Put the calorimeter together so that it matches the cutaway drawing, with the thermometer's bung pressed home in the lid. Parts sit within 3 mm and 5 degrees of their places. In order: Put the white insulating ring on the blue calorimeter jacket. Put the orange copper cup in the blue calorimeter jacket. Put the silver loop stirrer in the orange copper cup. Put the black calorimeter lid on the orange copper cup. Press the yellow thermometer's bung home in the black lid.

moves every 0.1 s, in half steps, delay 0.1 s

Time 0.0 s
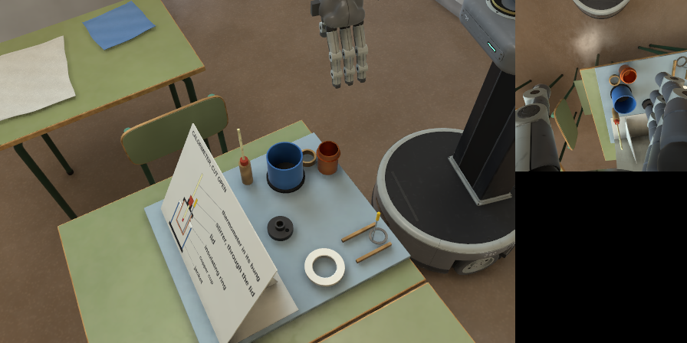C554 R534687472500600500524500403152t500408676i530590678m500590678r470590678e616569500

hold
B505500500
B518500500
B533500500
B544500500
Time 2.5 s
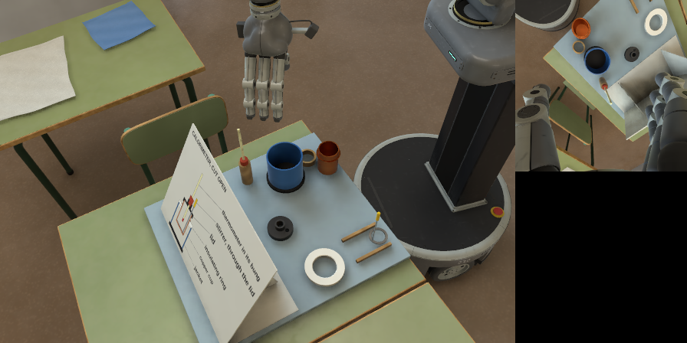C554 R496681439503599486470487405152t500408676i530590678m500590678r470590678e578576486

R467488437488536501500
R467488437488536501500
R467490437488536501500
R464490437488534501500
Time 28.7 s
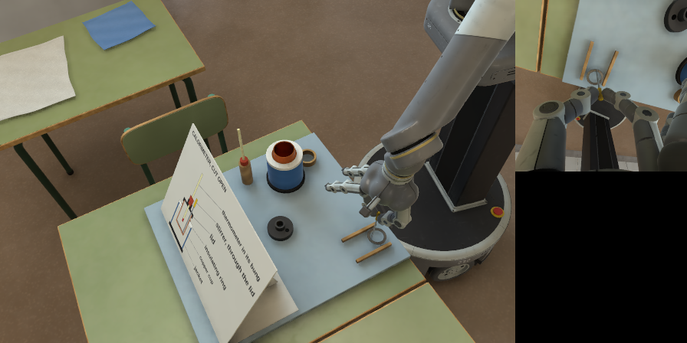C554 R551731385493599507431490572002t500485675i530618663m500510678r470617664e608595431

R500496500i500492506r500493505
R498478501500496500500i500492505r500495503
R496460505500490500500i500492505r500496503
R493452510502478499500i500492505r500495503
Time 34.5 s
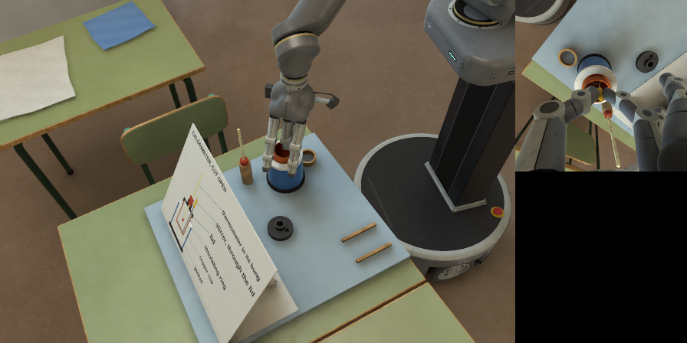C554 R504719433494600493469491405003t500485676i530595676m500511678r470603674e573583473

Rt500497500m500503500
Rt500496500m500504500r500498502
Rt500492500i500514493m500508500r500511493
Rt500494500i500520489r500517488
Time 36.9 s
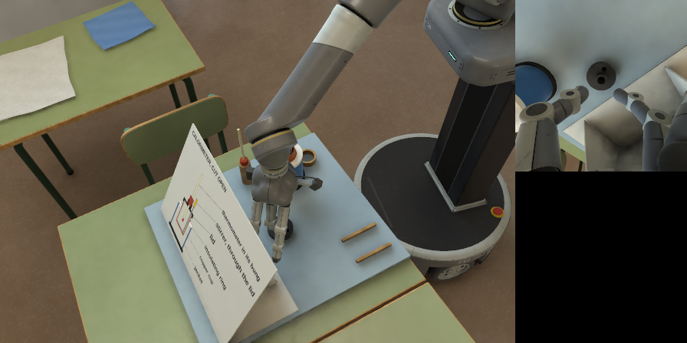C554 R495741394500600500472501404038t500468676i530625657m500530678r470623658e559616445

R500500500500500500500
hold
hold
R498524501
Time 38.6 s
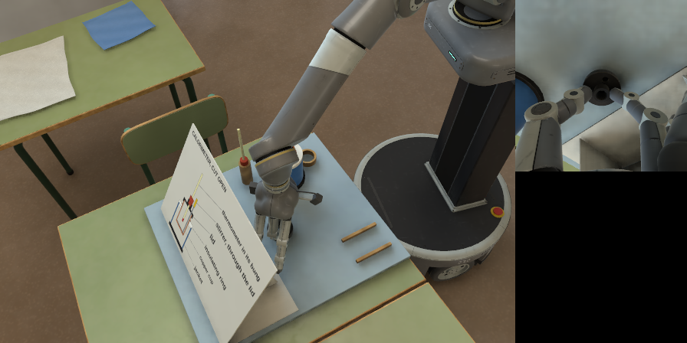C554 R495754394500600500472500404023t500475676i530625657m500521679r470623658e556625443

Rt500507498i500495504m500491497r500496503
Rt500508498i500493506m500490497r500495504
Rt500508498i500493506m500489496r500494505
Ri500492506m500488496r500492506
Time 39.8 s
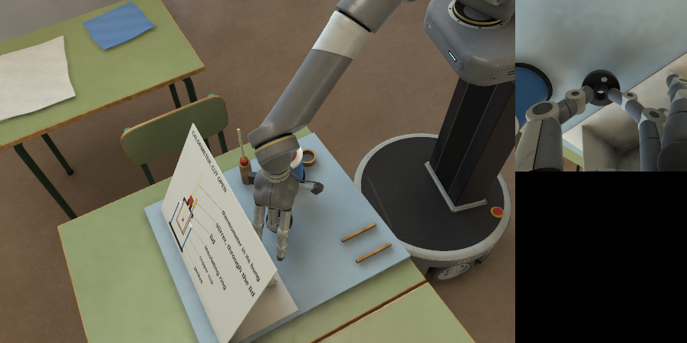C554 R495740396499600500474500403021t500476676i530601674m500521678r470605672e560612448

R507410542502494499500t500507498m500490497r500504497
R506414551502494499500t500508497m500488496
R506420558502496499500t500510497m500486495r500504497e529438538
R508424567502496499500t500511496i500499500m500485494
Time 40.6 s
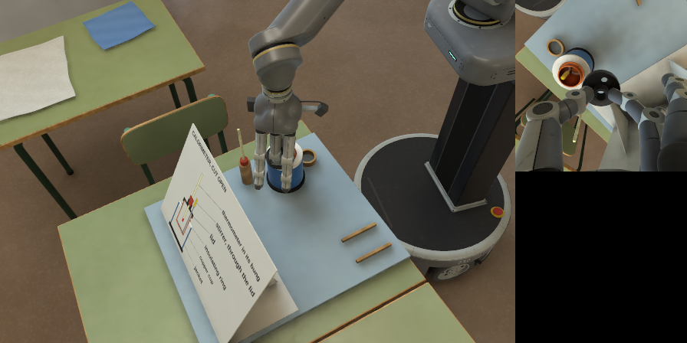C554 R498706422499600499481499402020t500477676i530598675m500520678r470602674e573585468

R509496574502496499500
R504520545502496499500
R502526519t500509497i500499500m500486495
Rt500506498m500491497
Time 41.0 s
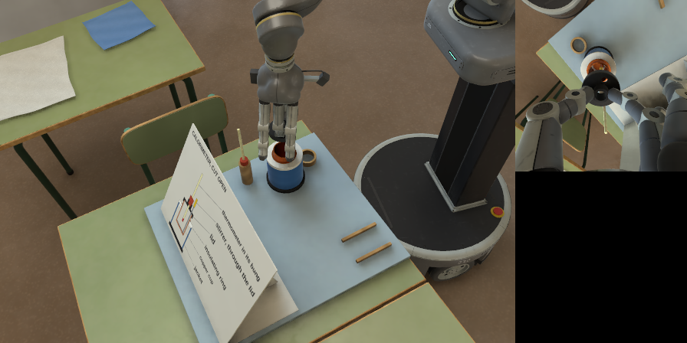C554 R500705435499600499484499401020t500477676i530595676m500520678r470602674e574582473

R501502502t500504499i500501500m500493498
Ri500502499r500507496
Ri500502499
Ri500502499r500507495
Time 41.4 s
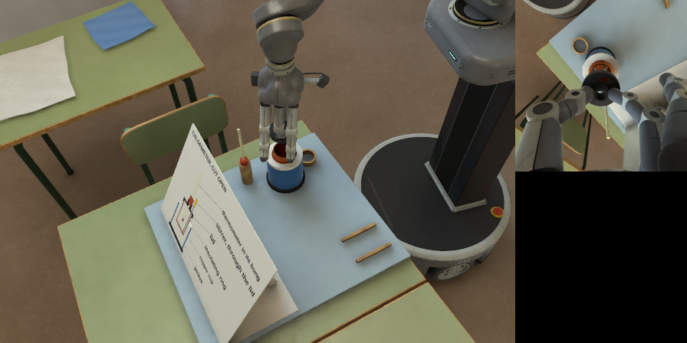C554 R500707435499600500484500401021t500476676i530596676m500521678r470603673e573583473

R502502499502504499500
R502508499
R502516499
R500514500
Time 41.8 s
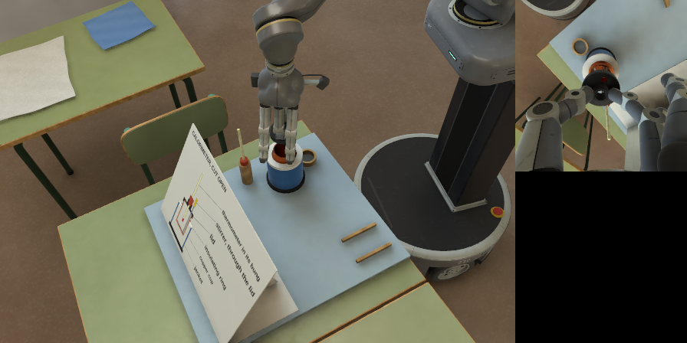C554 R500709435500600501482501402021t500476676i530597675m500521678r470604673e573584472

R500506500
hold
hold
R501522502
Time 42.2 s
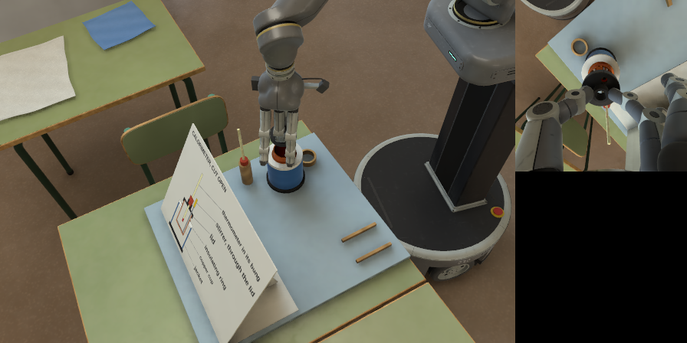C554 R500710435499600501482501402021t500476676i530597675m500521678r470603673e572584472

R500546500
R500558500t500506498m500491497r500506496
R498552501
R500536503t500507498i500499501m500489497r500505497
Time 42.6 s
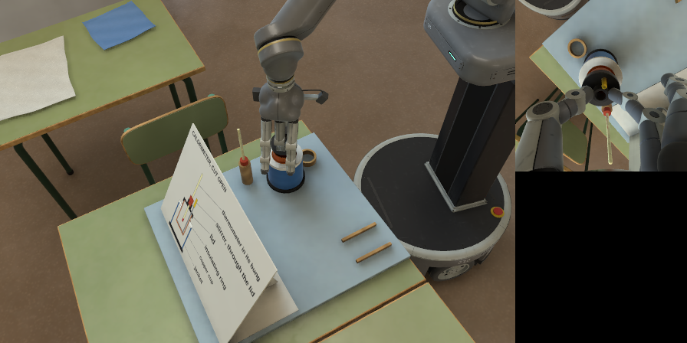C554 R500721435500600501482501402021t500476676i530597675m500521678r470604673e567588470

R501520502t500508497i500498501m500488495
R501510502t500507498m500490497r500503498
R501508502t500505498m500493497
R501506502i500501500m500493498r500501499
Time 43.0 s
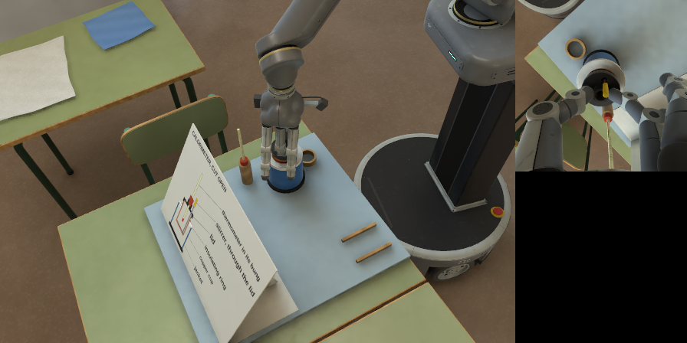C554 R500724435499600501482501402021t500476676i530595676m500521678r470608671e566590469

Ri500502499
Rr500499500
Rr500498501
Rt500503499m500494498
Rt500501500m500498500r500501500
R500502500t500499500m500501500r500502499
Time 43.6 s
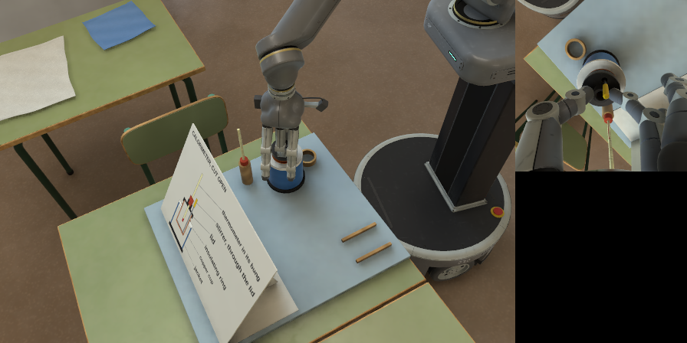C554 R500725436499600501482501402022t500476676i530597675m500521678r470607671e566590469

Rt500498500m500502500
Rt500497500m500504500
Rt500496500m500505500r500505497
Rt500493500i500513493m500507500r500509493
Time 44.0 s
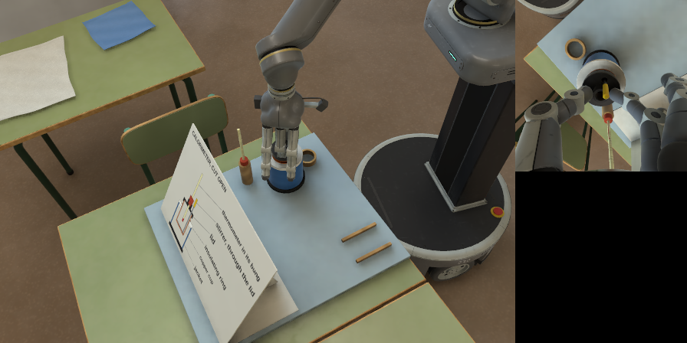C554 R500725436499600501482501402027t500474676i530597675m500524678r470605672e566590469

Rt500492500i500519489m500507500r500516488
Rt500493500i500519488m500506500r500514489
R500498500t500498500i500515489m500505500r500510492
R500494500t500501500i500509492m500504501
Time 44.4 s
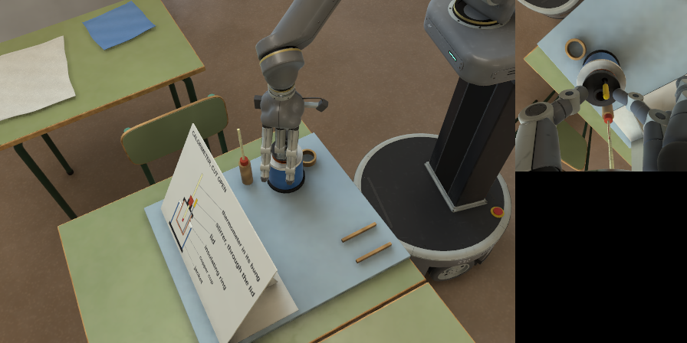C554 R500725436500600501482501402040t500467676i530616664m500530677r470616664e566590469

R497478500t500502500i500506495m500500501r500505496
R497460500499498498500i500503497m500498500
R480442500496488501500m500497500r500505496
R457434500493476500500i500501499r500505495
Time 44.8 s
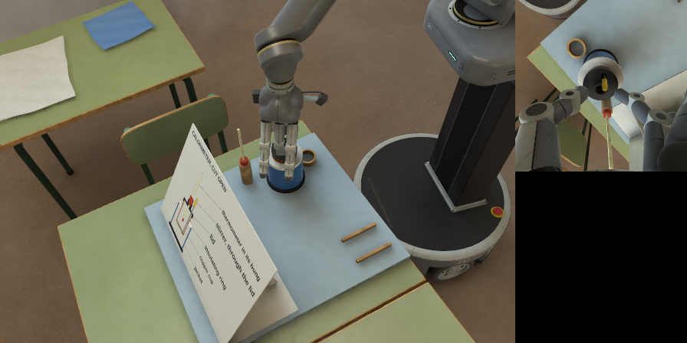C554 R499717435499600499486499401039t500468676i530624658m500530678r470620661e568587472

R436432501492470499500r500504496
R424436500492470499500r500504496
R420446498492470499500r500503497e464526512
R422456497492470499500
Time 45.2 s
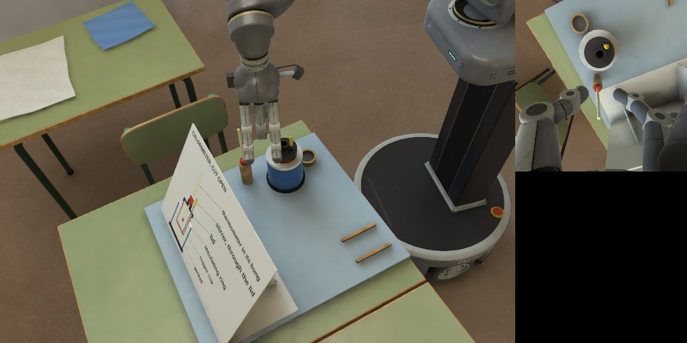C554 R483703435501600493510493401038t500468676i530625657m500529678r470620661e563590477

R435478497494476499500
R454502500494484499500r500503497
R479510499497490500500r500503497
Rr500503497
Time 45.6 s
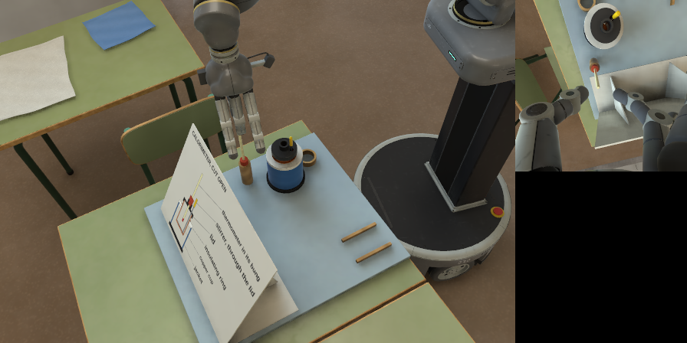C554 R473701434503599490524489403038t500468676i530625657m500529678r470618663e555597478

R499500498r500507494
hold
Rt500501500m500498500
R503516500t500505500m500495500
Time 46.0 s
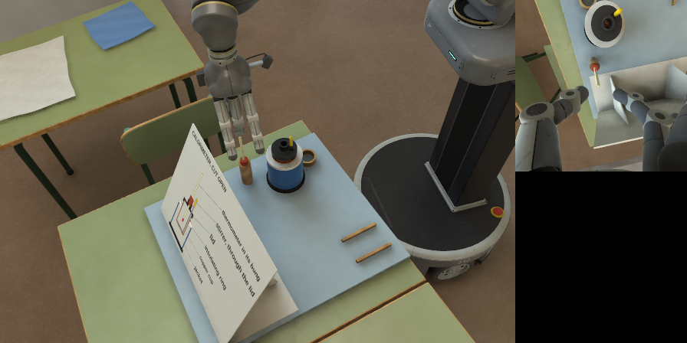C554 R473701434503599490524489403037t500468676i530625657m500529678r470624658e555597478

R506536501m500495500
R503560500t500505500m500495500
R501574502500502503500t500501500i500499501m500497499
R501580502t500504499i500496503m500492498r500498502
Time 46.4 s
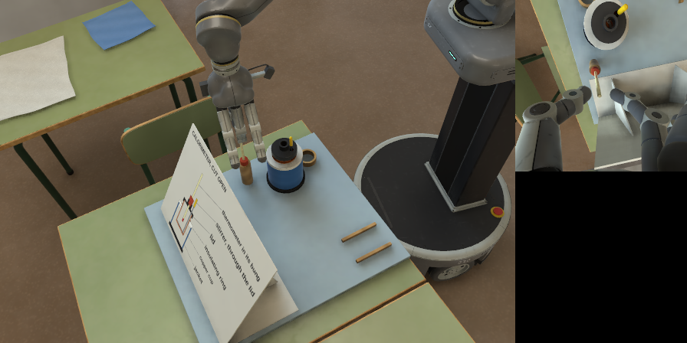C554 R473713434502599490523490403027t500473676i530625657m500523678r470625657e552600477

R501576502500500500500t500501500i500499500m500499500r500500499
R501566502t500504499i500498501m500494499r500499501
R500554500t500501500i500503498m500503501r500502498
R500538500i500502499
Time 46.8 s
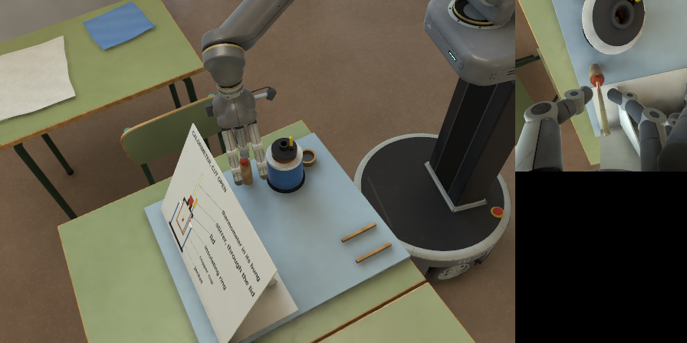C554 R473728435503599490523490403020t500476675i530623658m500519677r470622659e548607476

R500524500
R500512500
hold
hold
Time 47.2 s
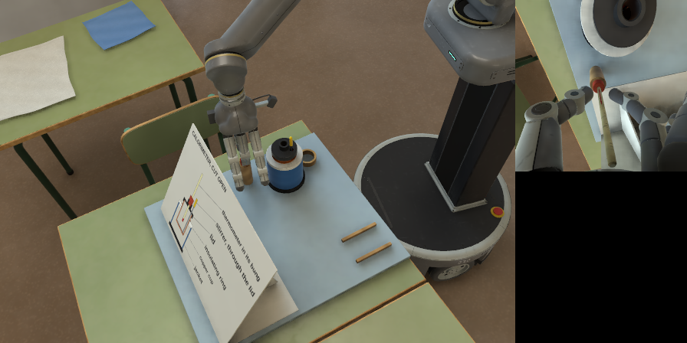C554 R474731435503599490523490403023t500476675i530624657m500522678r470623659e547609476

hold
R497502500m500499500r500502498
R497504500t500504500m500495500
hold
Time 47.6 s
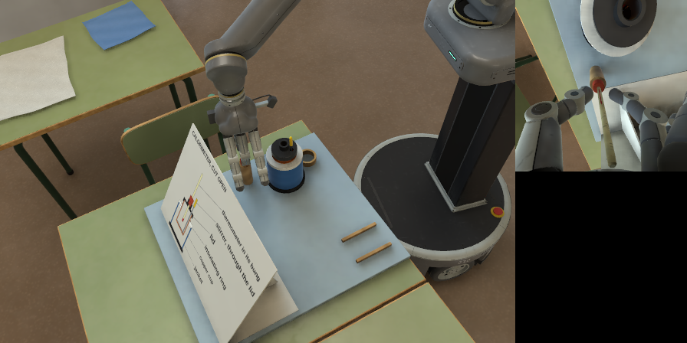C554 R473732434502599490523490403022t500476675i530624657m500521678r470622659e546609476

Rm500495500
Rt500504501m500495500
Rm500495500
Rt500504500m500495500
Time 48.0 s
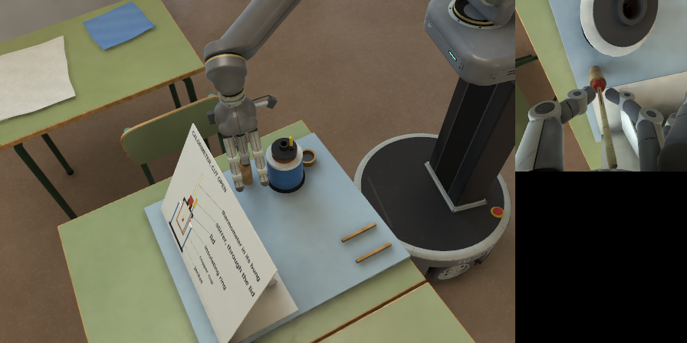C554 R473732435502599490523490403011t500481676i530624657m500515678r470622660e546609476

Rt500505500m500495500
R500500500t500505500m500495500
Rt500505500m500495500
Rt500503499m500494498
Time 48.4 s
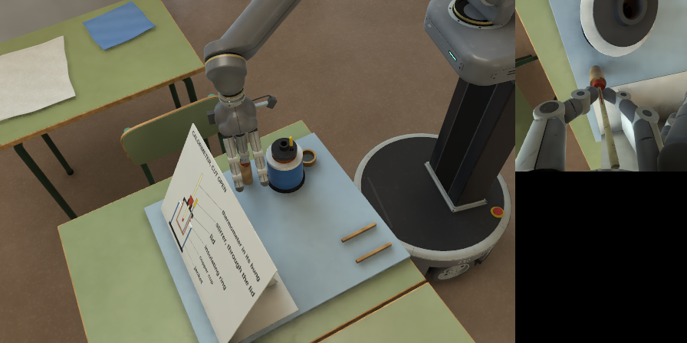C554 R473732435502599490523490403003t500485676i530624657m500511679r470622660e546609476

Rt500510495i500495504m500483492r500499500
R500498500t500517491i500493506m500473485r500496504
R500482500t500519490i500492506m500471483r500493506
R500458500t500519491i500492506m500471484r500493505
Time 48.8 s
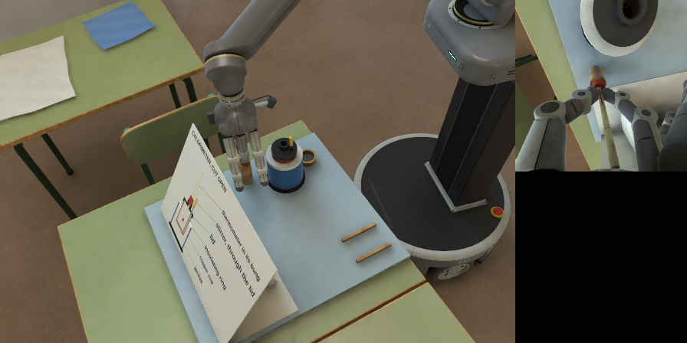C554 R473730434502599490523490403000t500486675i530618662m500509678r470617664e547608476

R498432501i500492506r500493505
R496414501i500492505r500493505
R501410502500506500500i500492505r500493505
R514416502500514500500i500492505
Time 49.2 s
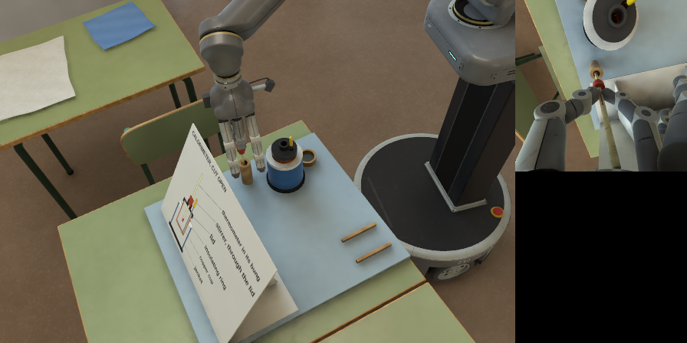C554 R473713435502599490522489403000t500486675i530608669m500509678r470609670e552600478

R536426501500524500500i500492505r500499501
R554434502499532498500i500492505r500501499
R565442503500536497500
R570450502502534499500
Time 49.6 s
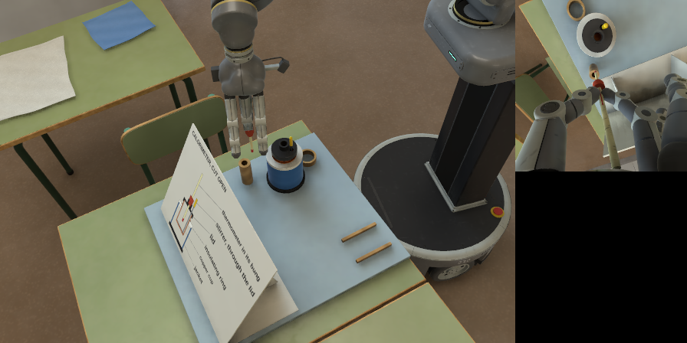C554 R483698435499599489499489401000t500486675i530599675m500509678r470604673e565587479

R570460502502534499500
R569468505500532497500
R554488504500526497500
R534506502500518497500
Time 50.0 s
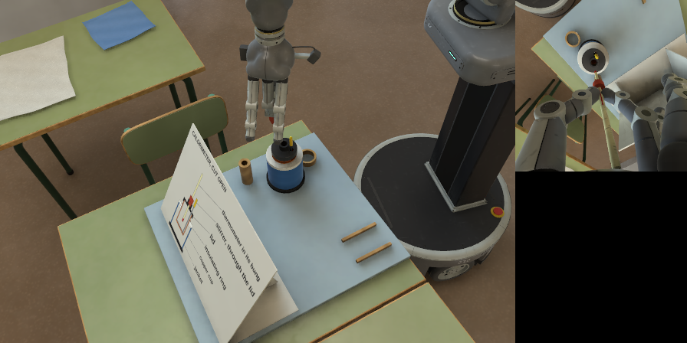C554 R498692436497599489476489404000t500486675i530598675m500509678r470603673e578577481

R513510500
hold
R500500500500500500500
hold
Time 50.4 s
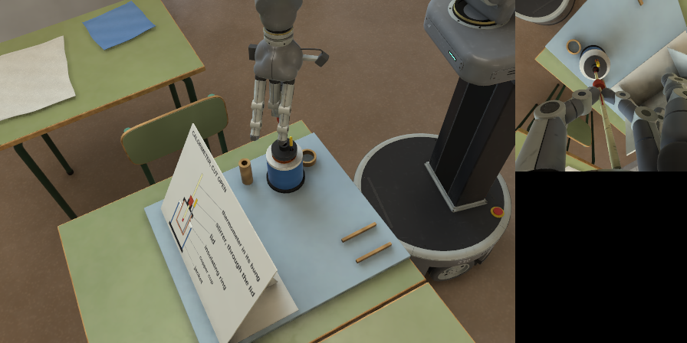C554 R499693436497599490472489405000t500486675i530598675m500509678r470603673e579577481

hold
R503506500
R504514499498500501500
R503520500
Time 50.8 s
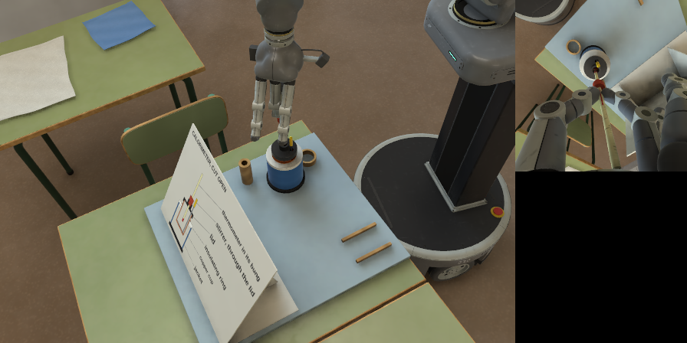C554 R500694436497599489472489405000t500486675i530598675m500509678r470603673e579577481

R501524502498500501500e496506491
R498534501
R500542500
R498546501
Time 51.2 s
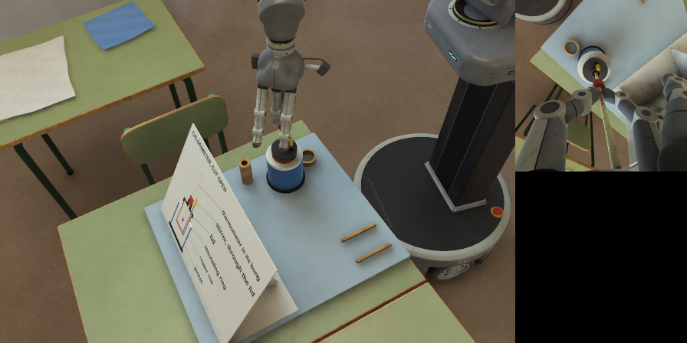C554 R500702436496599489472488405000t500486675i530598675m500509678r470603673e577579479

R498548501
R500548500
R503546500
R503532500
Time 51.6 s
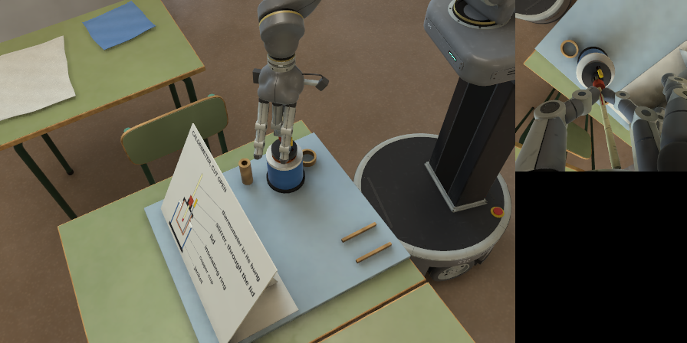C554 R500713436496599489472488405000t500486675i530598675m500509678r470603673e572582477

R502520499
R500512500
R500510500
hold
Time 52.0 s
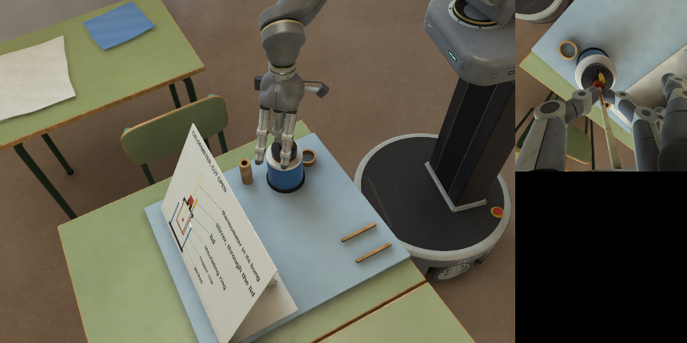C554 R500715436496599488472488405000t500487675i530598675m500509678r470603673e571583476

hold
R500502500
R500496500
R500492500
R500490500
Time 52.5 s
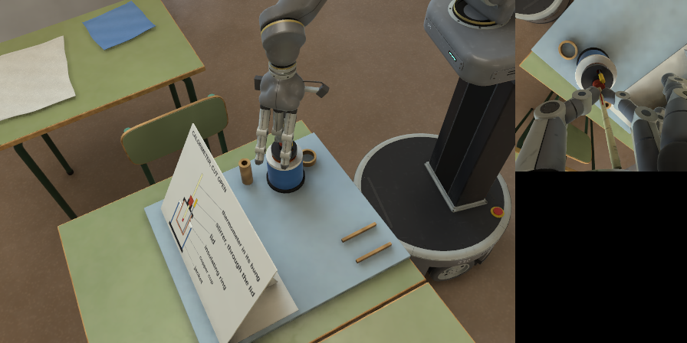C554 R500715436496599488472488405000t500487675i530598675m500509678r470603673e571583477

R501492502
Rt500518492m500470483
hold
hold
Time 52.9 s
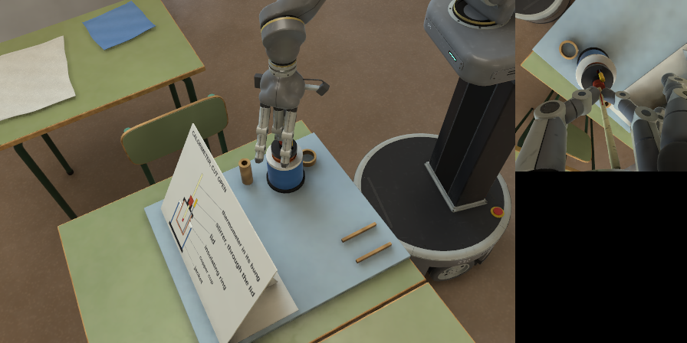C554 R500714436496599488472488405000t500486675i530598675m500509678r470603673e571583477

R502506499
R500510497
hold
R500502500
hold
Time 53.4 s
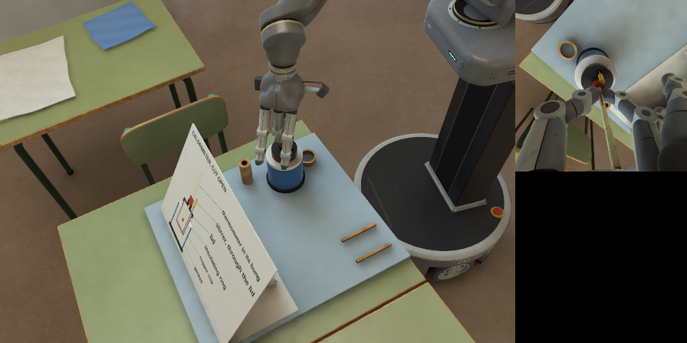C554 R500715435496599488472488405000t500486675i530598675m500509678r470603673e571583476

hold
R500502500t500514494m500477488r500504498
Rt500505498m500492497r500501499
Rt500499500m500501500r500499500
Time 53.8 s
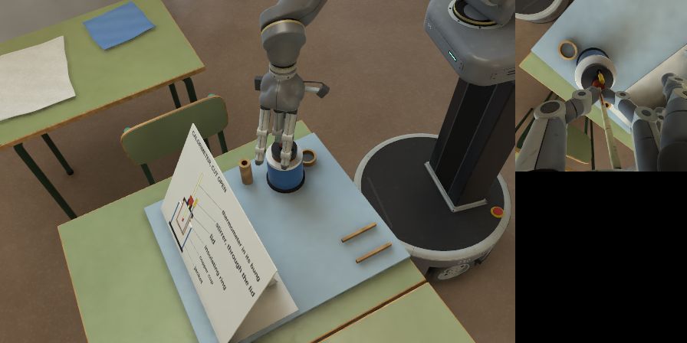C554 R500715436496599488472488405000t500486675i530598675m500510678r470604673e571583476

R500496500t500498500m500502500r500499501
R500470500t500497500m500503500r500496502
R501438502t500496500m500503500
R501412502t500487500i500513492m500513500r500511493
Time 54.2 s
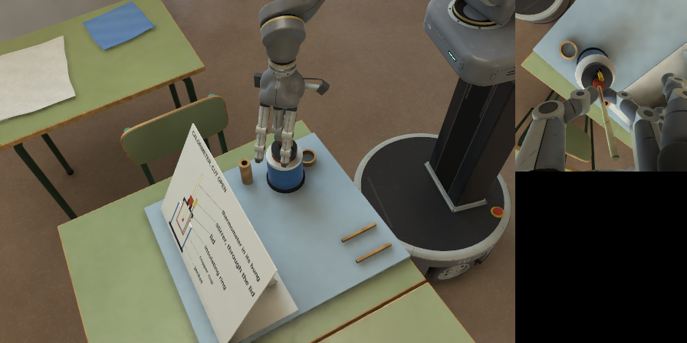C554 R500709436496599488472488405007t500483675i530598675m500513678r470600675e574581478

R501402502t500486500i500516490m500515500r500516490
R504400502t500490500i500516490m500512500r500518487
R510400507i500515489r500512491
R528406514i500511491r500509492
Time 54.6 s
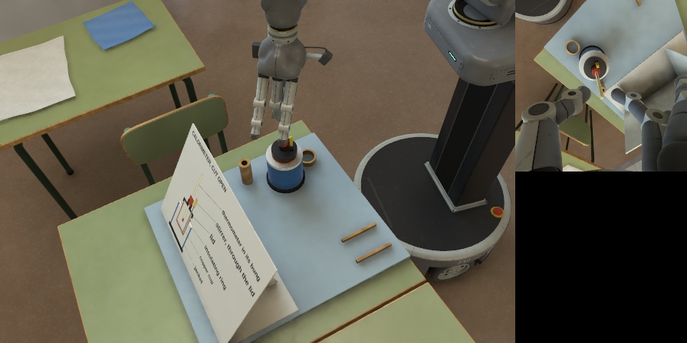C554 R501687436496599488472487405033t500471676i530617664m500527678r470617664e584574483

R544416522r500508493
R560434530i500504496
R571452537i500502498
R564472534
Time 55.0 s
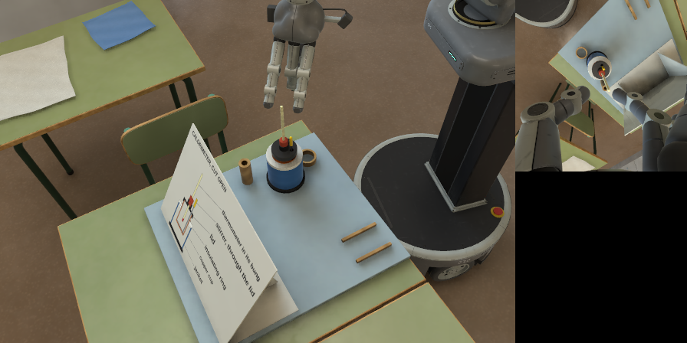C554 R514672443495599488472487405034t500470676i530624657m500528678r470625657e600567490

R547490525
R525500513
hold
hold
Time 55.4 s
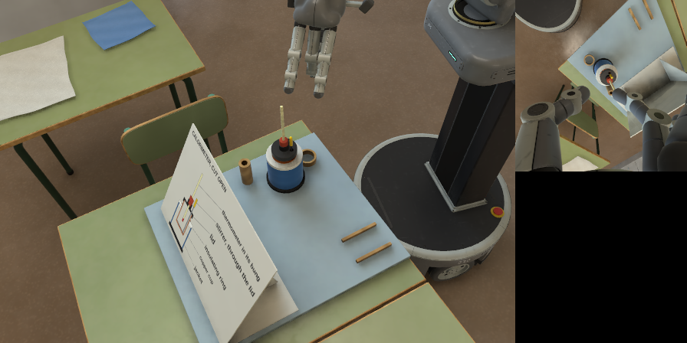C554 R520670446496599488472487405034t500470676i530624657m500528678r470625657e606565493

hold
hold
hold
hold
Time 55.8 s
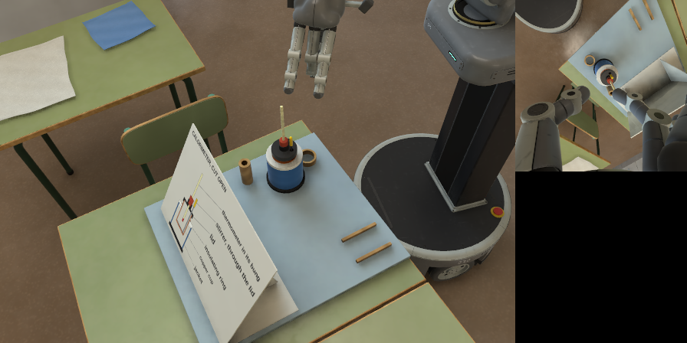C554 R520670446496599488472488405034t500470676i530624657m500528678r470625657e606565493

hold
hold
hold
hold
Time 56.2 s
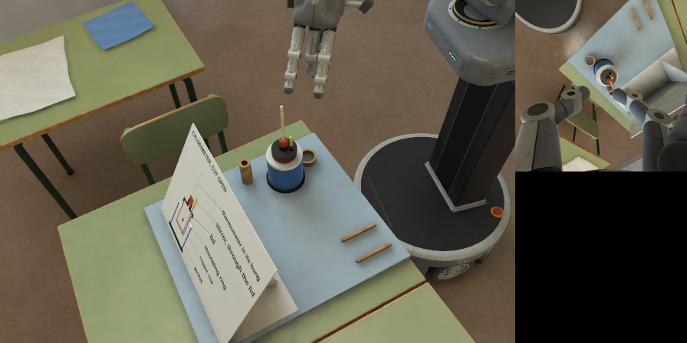C554 R520670446496599488472488405034t500470676i530624657m500528678r470625657e606565493

hold
